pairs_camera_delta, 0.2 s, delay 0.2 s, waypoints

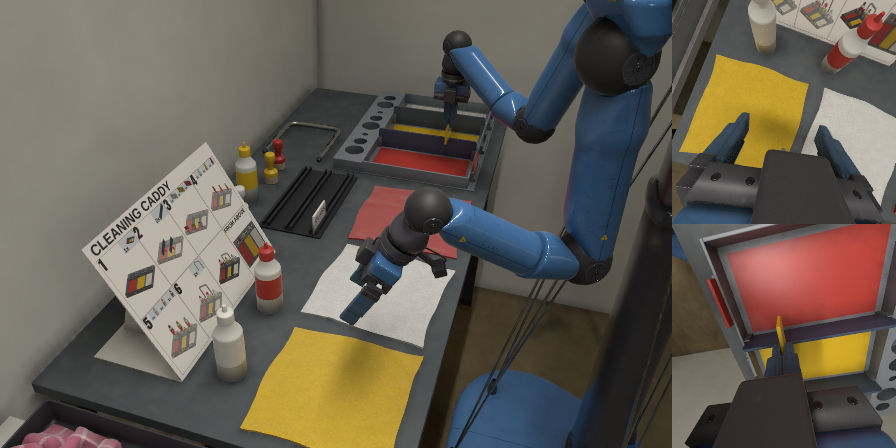R 322 -291 1802, 1 81 58, -95 -18 27, 4. L 33 127 1116, -49 66 56, 19 -55 81, 94. Base. Camera 1708, 0 -83 -56

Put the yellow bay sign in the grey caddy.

R: position x=+73 y=-22 z=+34 rotation rx=-1.7 ry=+0.0 rz=+0.8 grip=-4 | L: position x=+0 y=+0 z=+0 rotation rx=-0.2 ry=-0.1 rz=-0.1 | base forward=+0 left=+0 turn_left=+0.0
